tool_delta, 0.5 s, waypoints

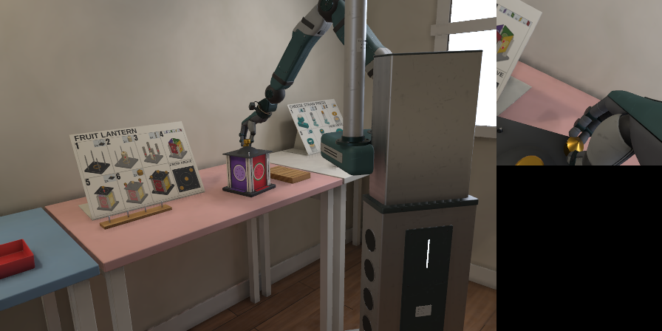R -21 269 1457, -22 97 -13, -51 0 86, 15, tips 8 31 123, 21 61 125, 5 62 125. Base. Camera 437, -1 24 97, 100 4 0

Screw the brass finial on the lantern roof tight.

R498500498500500501510t500494500i500506501m500506500
